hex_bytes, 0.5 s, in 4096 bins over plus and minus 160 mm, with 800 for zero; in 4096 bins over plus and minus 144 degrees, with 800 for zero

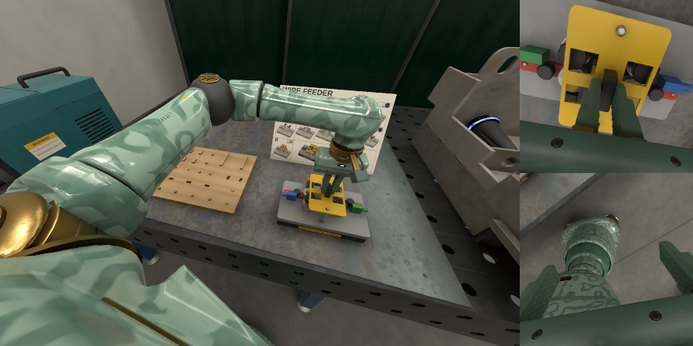R 307 165 17, 0 100 0, 82 0 -57, 110. L 192 370 320, -1 100 0, -97 0 24, 13. Base. Head 35 44. Camera 498, 0 70 72, 100 0 0

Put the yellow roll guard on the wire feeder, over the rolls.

8008008008008008000008047FE7EF800800800BE4800800800800800
